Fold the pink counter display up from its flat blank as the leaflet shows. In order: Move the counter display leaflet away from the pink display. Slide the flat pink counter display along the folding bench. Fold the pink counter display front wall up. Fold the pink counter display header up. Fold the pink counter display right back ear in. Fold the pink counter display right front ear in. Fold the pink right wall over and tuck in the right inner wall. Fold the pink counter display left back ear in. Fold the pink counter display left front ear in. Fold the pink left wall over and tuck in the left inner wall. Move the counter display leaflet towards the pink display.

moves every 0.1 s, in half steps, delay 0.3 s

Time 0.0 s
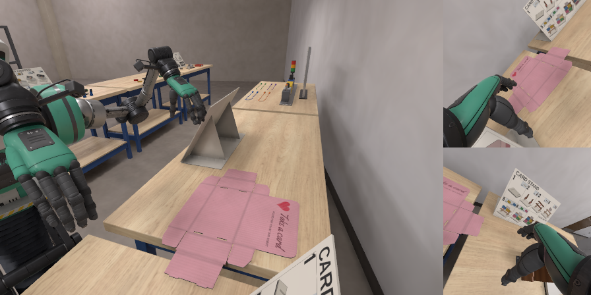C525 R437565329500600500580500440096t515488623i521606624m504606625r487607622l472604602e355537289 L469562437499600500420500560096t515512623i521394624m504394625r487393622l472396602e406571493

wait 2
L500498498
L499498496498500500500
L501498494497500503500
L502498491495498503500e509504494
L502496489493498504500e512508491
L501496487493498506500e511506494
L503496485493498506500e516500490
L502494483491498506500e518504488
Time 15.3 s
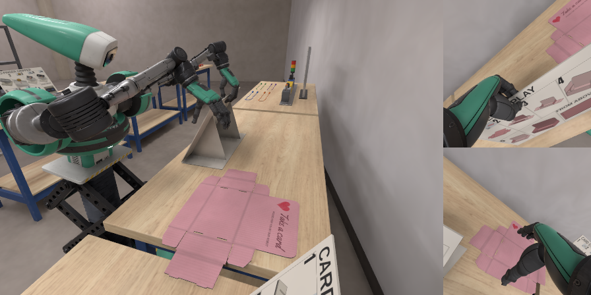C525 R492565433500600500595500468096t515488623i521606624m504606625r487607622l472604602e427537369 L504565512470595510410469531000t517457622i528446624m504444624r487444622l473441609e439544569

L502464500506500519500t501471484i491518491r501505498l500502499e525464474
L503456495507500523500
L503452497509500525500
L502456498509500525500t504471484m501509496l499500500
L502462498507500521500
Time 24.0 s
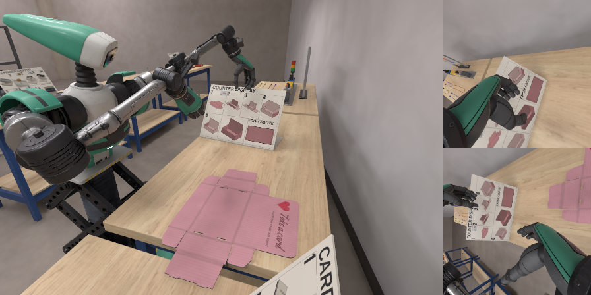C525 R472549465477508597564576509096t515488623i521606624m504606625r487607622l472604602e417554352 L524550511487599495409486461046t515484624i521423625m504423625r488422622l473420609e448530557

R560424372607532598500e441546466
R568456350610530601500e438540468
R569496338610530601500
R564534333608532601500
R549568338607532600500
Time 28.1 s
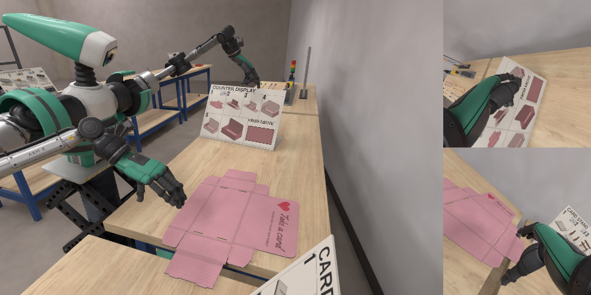C525 R462592366513599497597486480096t515488623i521606624m504606625r487607622l472604602e359566331 L524550511487599495409486461000t541416593i529385619m505458587r489457593l472448595e448530557

Rt509505502i500504498m500501500 Lt500503502
Rt540530500i502512494m500511498r500505499l500501500 Ll500500498
Rt559560485i504528483m500524495r498515494l497504497 Ll500500499
Rt548584465i505535474m500537483r497523488l493511491
Rt506588453i504529476m500534480r496526484l490517485
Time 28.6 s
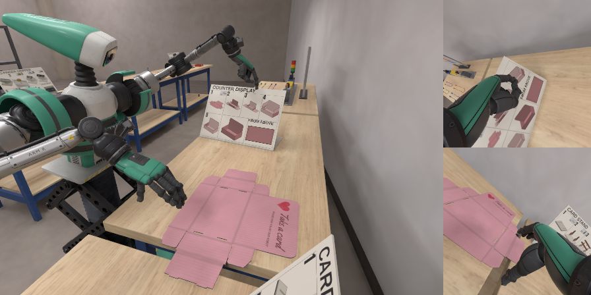C525 R462592366513599497597486480096t520490624i521606624m504607625r487607622l472604602e359566331 L524550511487599495409486461000t533422594i529390621m505460564r490462558l478463555e448530557

Rt484560464i502514486m501517488l491514487
Rt484527483m501507493r498514487l494510490
Rt489507498i501500500m500498501r499508492l497503496
Rt494496508i502495505m500465518r500489508l499500499
Rt488489514i503484513m500411509r503436520l504468516
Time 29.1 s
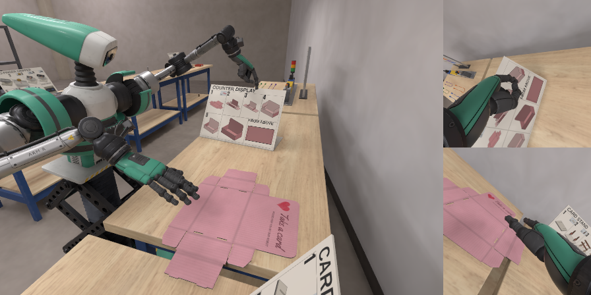C525 R462592366513599497597486480032t565598578i526641600m504649607r483638605l463618592e359566331 L524550511487599495409486461000t533422595i529390621m505460564r490462558l478463554e448530557

Rt481483515i502475517m501397465r507399490l512430503
Rt479483510i502483511m501431443r507414448l516422470
Rt483491504i501490505m501477454l510452450
Rt492495501i500498500l506487462
Rt497497502i500500499m500500493l503501485
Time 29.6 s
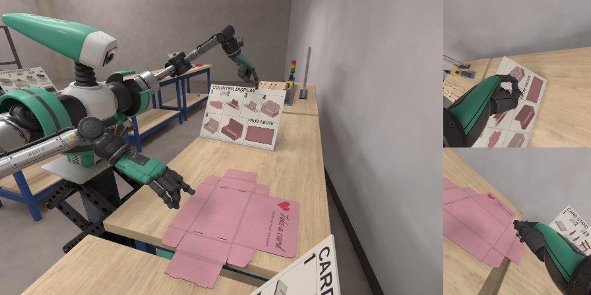C525 R462592366513599497597486480000t549590590i528623616m505563614r486579619l468586606e359566331 L524550511487599495409486461000t533422595i529390621m505460564r490462558l478463554e448530557

R500500500t500497501i500500499m500500495r500501495l501501495
R504514499i500502498 L494508489500504498500
R510536498 L486522472499512496500
R517556494t499500500i501504498 L477540452499520494500
R521570491 L470552437500526492500
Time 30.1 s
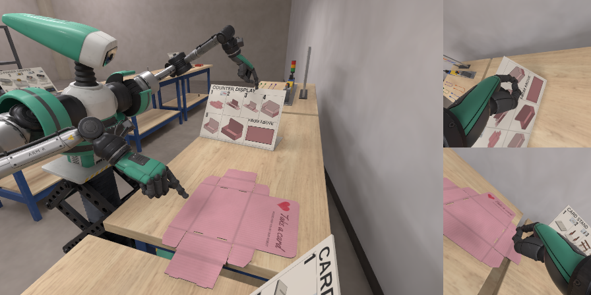C525 R462592366513599497597486480000t533579595i528608623m506540565r490537562l478537556e359566331 L524550511487599495409486461000t533422595i529390621m505460564r490462558l478463554e448530557

R521574493502500498500 L464560426500530492500
R521574493 L461562425498532492500
R517562494 L463562424498532490500
R512544497 L463562424498532490500e504510499
R506526499 L461562425498532490500e505508497
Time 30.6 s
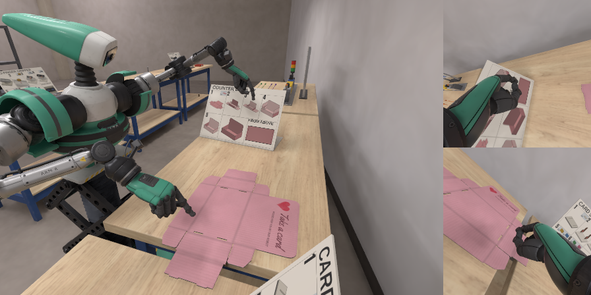C525 R467610365514599498597486480000t532578595i529607624m506540564r490537559l478538554e361573332 L517563495493600497402493482000t533422595i529390621m505460564r490462558l478463554e447536561

L461562425498532490500e509506494
L463564424498532490500
L463562424498532490500
L461566425500532490500
L463566424500532490500
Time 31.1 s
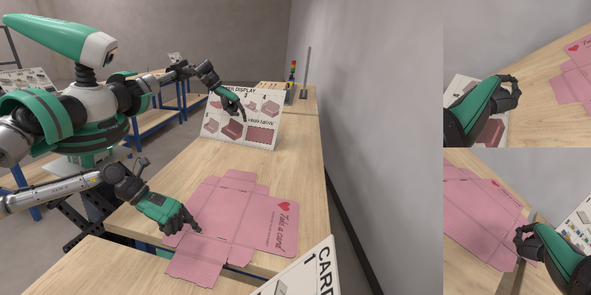C525 R470618364514599498597486480000t532578595i529607624m506540564r490537559l478538554e362576333 L506581474501600497401502513000t533422595i529390622m505460564r490462558l478463554e450538559

L465564426498534490500e528506469
L471564431498534490500
L481572441498526490500
R500500500 L494582452499516494500
L509576467
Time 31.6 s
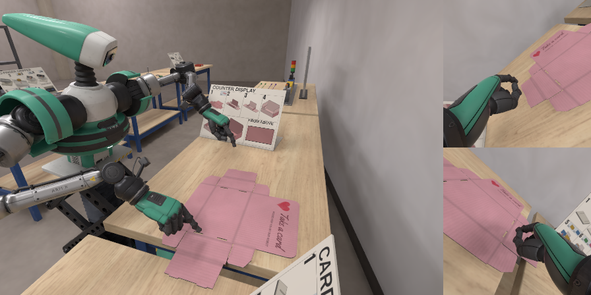C525 R470618364514599498597486480000t532578595i529607624m506540564r490537559l478538554e362576333 L497597456508600495409509540000t533422595i529390622m505460564r490462558l478463554e456540553

L519566484e519522475
L516542497498500498500e508512490
L508516500
hold
R500498500
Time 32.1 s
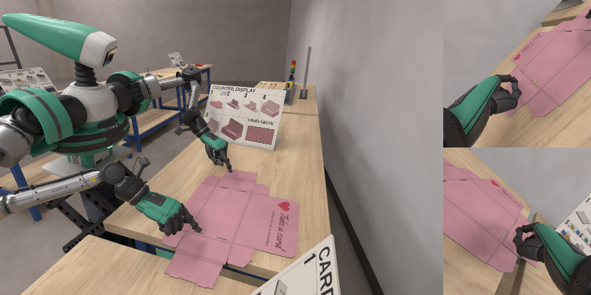C525 R470618364514599498597486480000t532578595i529607624m506540564r490537559l478538554e362576333 L496616444511599493415513552000t533422595i529390622m505460564r490462558l478463554e464546543

hold
hold
R500514500 L500514500
R500528500 L500528500
R500530500 L500528500
R500524502 L500522500
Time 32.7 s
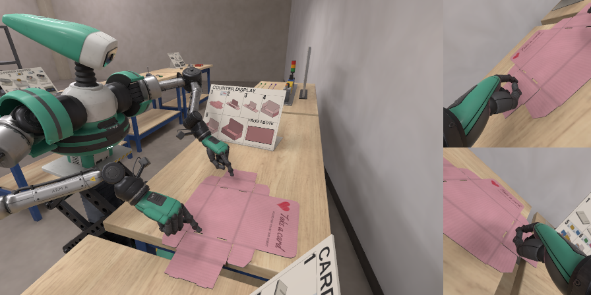C525 R470618364514599498597486480000t532578595i529607624m506540564r490537559l478538554e362576333 L497618444512599492416514552000t533422595i529390622m505460564r490462558l478463554e464547542

R500520502 L500522500
R498520500 L500520500
Ri500503498 L498512500
Ri500503498
Ri500503498
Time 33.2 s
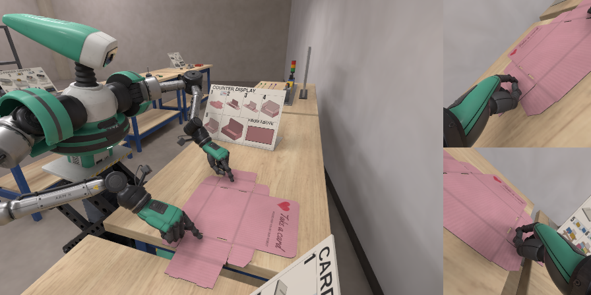C525 R470626364514599498597486481000t532578595i529607624m506540564r490537559l478538554e362579334 L497626444512599492416514552000t533422595i529390621m505460564r490462558l478463554e465551541

R502506500i500503497
R500508500
R500512498i500502497 L500510500i500502501
R500514500i500500497 L500516502
R500512510 L503516512i500503501
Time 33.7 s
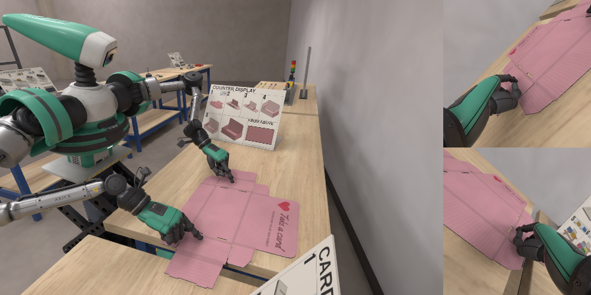C525 R470626364515599498597485481000t532578595i529610623m506540564r490537559l478538554e361579334 L497626444513599492416515552000t533422595i529389621m505460564r490462558l478463554e465551541

R503510522i500495500 L503514524
R502506530i501497502 L505512532i499505502
R502506536i502496503 L506510538i497507503e486492521
R500506547i502495503 L506510548i496507503
R500504555 L506508556i495508503
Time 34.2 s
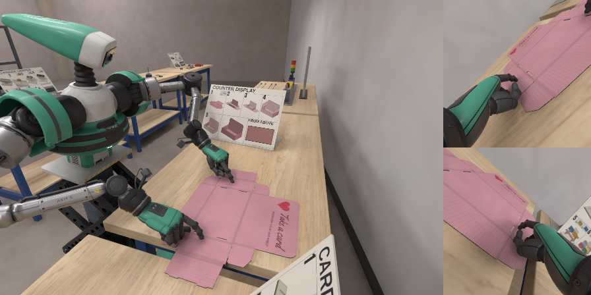C525 R470628367516599497597484480000t532578595i528613617m506540564r490537559l478538554e363581335 L497627447513599491416516552000t533422595i532385619m505460564r490462558l478463554e463552545

R500504557i501493503 L507508560i495509504
R501506559i501493503 L507508560i495510504
R500506557i500494503 L507510560i495510504
R498506558i500493504 L507510560i495511504
R500506555 L507510560i495512504
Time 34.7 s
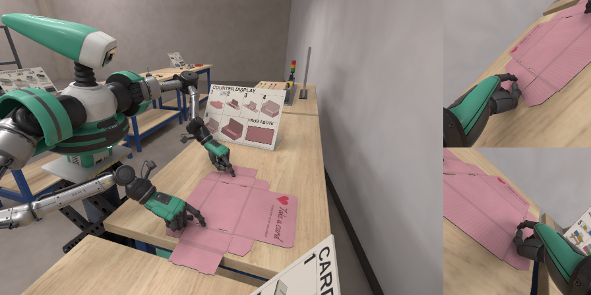C525 R470628380516599498597484480000t532578595i530613619m506540564r490537559l478538554e369589339 L499627459513599491416516552000t533422595i531385619m505460564r490462558l478463554e455552556

R501506553i500492504 L506510556i496512504
R501508545i500492503 L506510546i496512504
R499508535i500491503 L504512536
R498508527i500491503e521508510 L502512530i496512505
R500508527i500491503 L502512530
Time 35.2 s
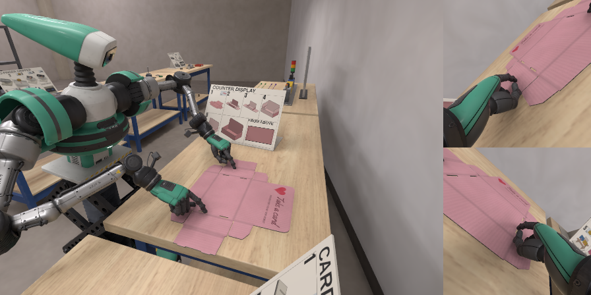C525 R470627394516599498597484480000t532578595i529613620m506540564r490537559l478538554e376597344 L500627473514599490416517552000t533422595i529387620m505460564r490462558l478463554e444554566

R500508529 L503512532505496505500
R500508527i500491503 L504512530i496515505
R500508518 L505512522
R500506508i500491503 L503510512i496516505
R498492502 L502496508i496516505
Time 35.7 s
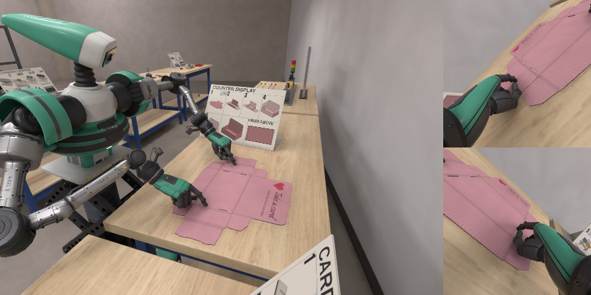C525 R470627400516599498597483480000t532578595i529611621m506540564r490537559l478538554e379599347 L501627479514599491416517552000t533422595i529387620m505460564r490462558l478463554e440555570

R498474500 L502476508i496516505
R500452500500500508500 L499458506506498507500
R500440500502500510500i500502500 L498442500506500509500i500503501
R500442500502500510500i500506498 L500442498506500509500i503491497
R500454500502500510500i500507498 L500452498506500509500i503488496
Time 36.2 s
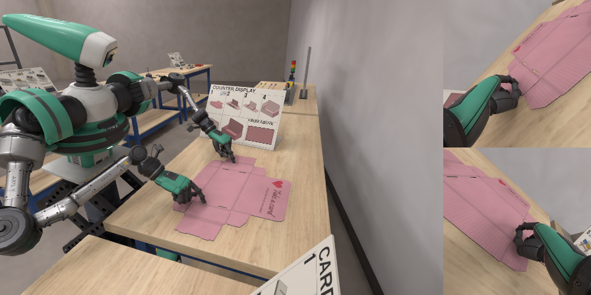C525 R470625402515599498597485481000t532578595i529604623m506540564r490537559l478538554e382600347 L501625481513599492416515552000t533422595i526399624m505460564r490462558l478463554e437556571

R500472500 L500472500i503491497
Li501495498
L500498500
hold
Li500499500
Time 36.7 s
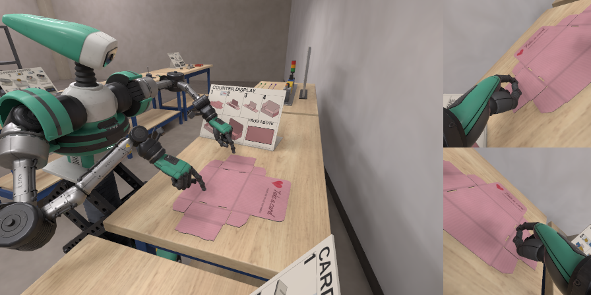C525 R470612402507600499598493480000t532578595i529609622m506540564r490537559l478538554e389597348 L501612482506600496415507552000t533422595i528393622m505460564r490462558l478463554e437553571

Lt500506508i499500501m500501505r500501501
Lt497528524i497501502m500500523r500505511l501502504
L500500500t491557531i494503502m499474552r499491546l501502527
Lt484578521i494504502m499441555r498458561l498479550
Lt486561507m499442536r498429548l492441546
Lt490539497m500462510r498438519l493432521
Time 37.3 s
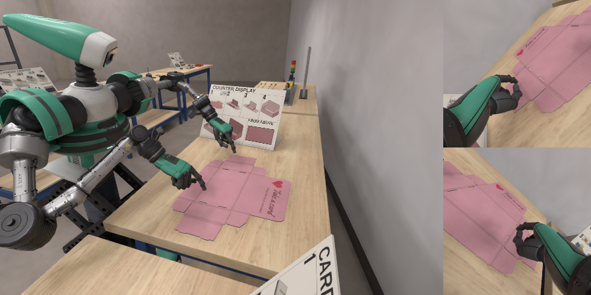C525 R470612402507600499598493480000t532578595i529610622m506540564r490537559l478538554e389597348 L501612482506600496415507552000t532437610i527390622m505462578r490466565l478464557e437553571

Lm500481500l497453498
Lt498507498r500489498l501485495
Ll500494497
hold
Rt500493507i498499500
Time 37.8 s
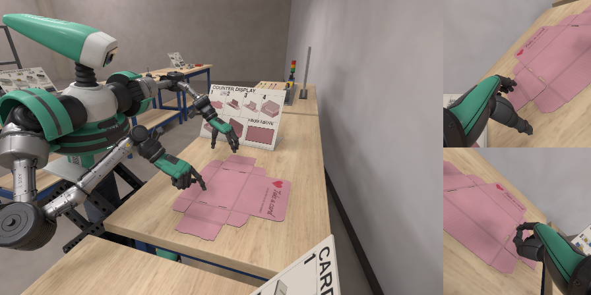C525 R470612402507600499598493480000t532578595i529610622m506540564r490537559l478538554e389597348 L501612482506600496415507552096t516511624i521394624m504398626r487395622l472399604e437553571

Rt497472523i493498501m500501503r500501501l500500501
Rt490438531i490497502m501501505r500501503l501500502
Rt486428523i491497502m501503508r500502506l501501503
Rt486439507i493497501m501502506r500502506l501501504
Rt491463497m500502505
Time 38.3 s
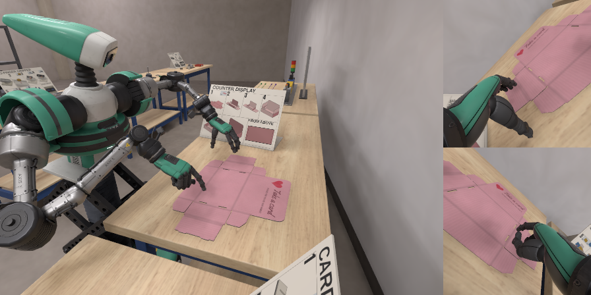C525 R470612402507600499598493480000t532571603i526609622m506540565r490537559l478538554e389597348 L501612482506600496415507552096t515512623i521394624m504394626r488393622l472396602e437553571

Rt495482496l500501502
hold
hold
R500498502t500502500i500497501 L501498496500502500500t500499500i500501500r500501500
R503494514500502500500t500502501 L511494477500510500500
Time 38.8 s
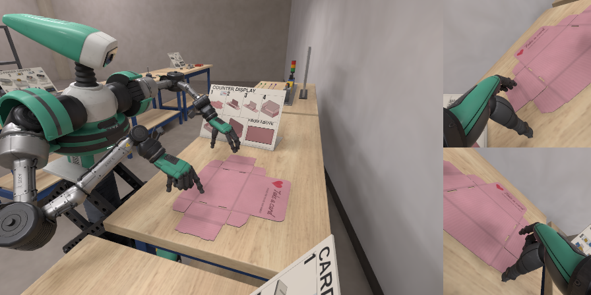C525 R470612402507600499598493480068t516491624i516606624m506543574r490540566l479539559e389597348 L501612482506600496415507552096t515512623i521394624m504394626r488393622l472396602e437553571

R506492527500504498500i500495502 L525488454500520502500t500498501i500502501m500502500r500502500l500501501
R508490535500504498500t500502501 L535484433502530502500
R508490535500504498500t500505501i500495501 L540482420502536502500t500498501i500503501m500503500r500502500l500502501e569462440
R506488536500504498500t500508502i500493502e536500523 L543480413502538502500
R504488536500504498500t500502500i499500500 L543478413502536500500t500497501i500503501m500502500r500502500
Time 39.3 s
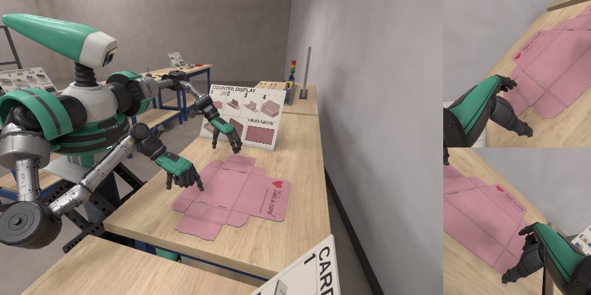C525 R471611405508600499597492479067t515490624i515603625m506543574r490540566l479539559e392598350 L504611477505600496419506558096t515511623i521395624m504394626r488395622l472396602e442551568

R506488536500504498500t500502500i500498500 L543478415500536500500t500495501m499500500r500502500l500501501
R506490536500504498500i500500499 L543480417500538502500t500490502i499504501m500501500r500503500l501502501
R505490534500504498500i500499499 L541480417502538502500t500499500i500502500m500499500l501501501
R507490531500504498500t500503499i500498499 L540484420502538500500t500493501i500503501m500503500r500503500l500503502
R505490532500504498500i500496500 L536490429500538500500t500503499i500499499m500502500l500499500
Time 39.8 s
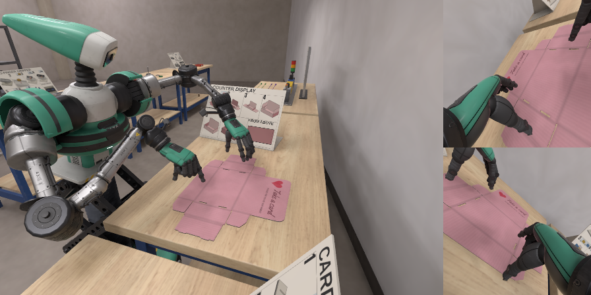C525 R473608415510600498596490475060t515495625i515598626m506543574r490540566l479539559e402599357 L515606454502600498443503582094t515507625i521399626m504398625r488398622l472398604e460543548

R504492530500504498500t500505500i500495500 L533498436500536500500t500500499i500502499m500505500r499503500l500503501
R504494530500504498500t500504500i500495498 L533514434500530500500i500500499m500504500
R504496526500504498500t500504499i500495496 L533532434500526500500m500504500r500502500l500502501
R503498524500504498500t500504497i500495492 L527544447502520500500t500497501i500498500m500501500
R505502523500504498500t500504494i500496492 L519548463502516500500t500490501i500504501m500502500
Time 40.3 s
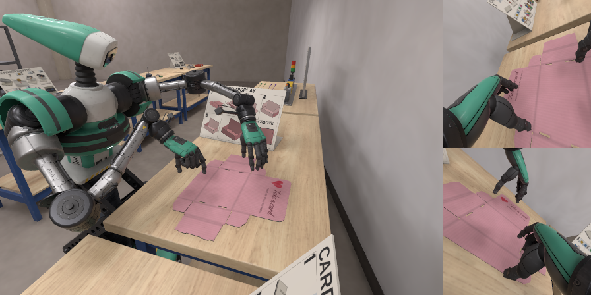C525 R474605424511599497595488471053t515500625i515592625m506543574r490540566l479539559e410599365 L525603433500600499476501597086t515503625i521403627m504400625r488402622l472401605e471548524

R506512536500504500500t500504493i500496492 L509530484500510498500t499500500i500502500m500501500
R507526543500504500500t500503494i500496493 L502510498t499500500i500499500
R507542540500504498500t500506491i500497495 Lt500506499i500500499
R504550526t500506498i500497500e494512511 Lt500503499
R501534512t500511498i501491499m500500498r500501498l500500498e494506501
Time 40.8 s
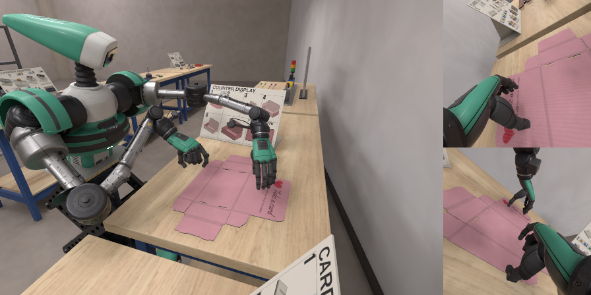C525 R476606431513599496594487467041t515507619i515584616m506543574r490540566l479539559e414599372 L531612420499600500494500600077t515497625i521405626m504404625r488403622l472404606e473557503

Rt500501498i500499500m500501500r499500500l500500501
Rt500503498i500496498m500500499r500500499l500500499
Rt500506498i500495498m500500497r500500497l500500498
R500500500t500497497i500504499m500500501r500500501l500500501
Rt500496498i499506500
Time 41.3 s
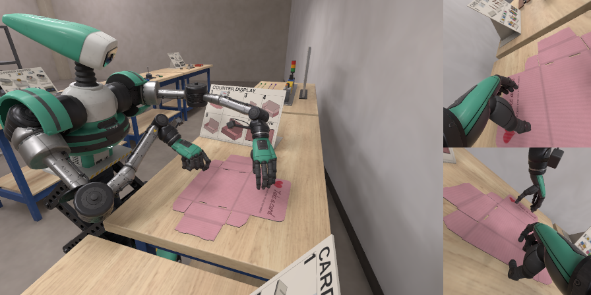C525 R477615437513599496593486466027t516517613i516575611m506543573r490540565l479539558e414602376 L531612421500600500494500600082t515502624i521405625m504404625r488403622l472404606e473557503

Rr500500502l500500502e509486492
Rr500500501e520464479
Rl501500500e527446472
R498498500e527438472
Re526436476
